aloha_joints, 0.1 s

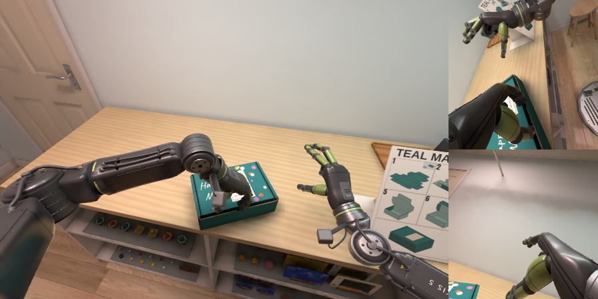R joints 2 61 -32 124 -68 -38 133, 489 -230 1042, 84 36 -40, 48 -15 87, 96, tips 15 -12 123, 23 105 125, 6 106 125, -10 40 66, -21 39 59. L joints 72 25 -78 105 71 -71 7, 414 -18 965, -5 16 -99, -32 93 17, 51, tips 15 -14 124, 24 -80 125, 6 -80 125, -10 -40 66, -22 -39 60. Torso joints 471. Base. Head 0 41. Camera 107 -1 1448, 75 0 -66, 0 -100 0
[1.250, 0.430, -1.362, 1.838, 1.247, -1.238, 0.118, 0.53, 0.015, -0.014, 0.124, 0.024, -0.080, 0.125, 0.006, -0.080, 0.125, -0.010, -0.040, 0.066, -0.022, -0.039, 0.060, 0.032, 1.070, -0.564, 2.169, -1.179, -0.657, 2.318, 1.00, 0.015, -0.012, 0.123, 0.023, 0.105, 0.125, 0.006, 0.106, 0.125, -0.010, 0.040, 0.066, -0.021, 0.039, 0.059, 0.471, 0.000, 0.000, 0.000, -0.001, 0.720]

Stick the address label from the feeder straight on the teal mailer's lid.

[1.227, 0.451, -1.375, 1.913, 1.212, -1.243, 0.176, 0.53, 0.015, -0.014, 0.124, 0.023, -0.080, 0.124, 0.006, -0.080, 0.125, -0.010, -0.040, 0.066, -0.022, -0.039, 0.059, 0.033, 1.069, -0.565, 2.167, -1.179, -0.656, 2.318, 1.00, 0.015, -0.012, 0.123, 0.024, 0.106, 0.124, 0.006, 0.106, 0.125, -0.010, 0.040, 0.065, -0.022, 0.039, 0.058, 0.471, 0.000, 0.000, 0.000, 0.002, 0.720]
